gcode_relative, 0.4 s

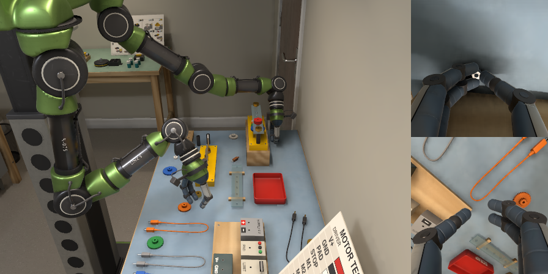R 373 -162 116, 0 -1 -100, -77 64 -1, 24, tips 0 -21 146, 12 20 146, -12 20 146. L 662 360 17, 0 0 -100, 3 -100 0, 0, tips 0 9 145, 12 -10 147, -12 -6 146. Base. Camera 499 -1005 851, -9 85 -51, 100 7 -5

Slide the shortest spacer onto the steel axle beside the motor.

T1 G91 G1 X0.0 Y0.0 Z0.0 A0.0 B0.0 C0.0 S24.0
T2 G91 G1 X0.1 Y0.3 Z10.6 A0.0 B0.0 C0.0 S0.3
T2 M100 (thumb) 0.0 2.0 1.2
T2 M100 (middle) 0.0 -1.3 -0.4
